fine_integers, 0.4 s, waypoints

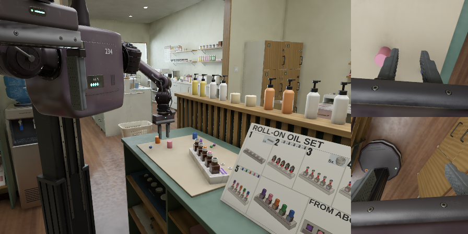R 401 -400 426, 0 0 -100, 0 -100 0, 110. L 109 451 102, 0 0 -100, -57 -82 0, 34. Base. Camera 666 -571 478, -42 88 -23, 90 43 -1
40145,-40026,42634,-31407,8,28,11000,10915,45148,10150,29946,-9436,42,3361,0,0,0

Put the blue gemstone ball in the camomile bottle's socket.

40225,-40017,42633,-31407,9,15,11000,1515,46107,6998,30211,-8478,-25,3361,4,-2,-2
